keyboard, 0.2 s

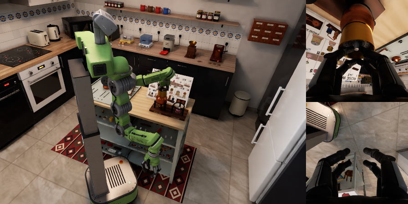R 45 1038 726, -6 100 -8, 78 0 -62, 31, tips 18 -24 147, 18 23 146, -18 24 147, -18 -24 146. L 134 885 1481, -13 85 50, -97 0 -24, 7, tips 19 10 146, 18 -13 146, -18 -5 145, -18 5 145. Base. Camera 1109, 3 58 82, 100 -6 0

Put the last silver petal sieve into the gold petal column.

R> x1 L> x7 thumb 0 11 5 index 0 -15 6 middle 0 -13 7 ring 0 13 7
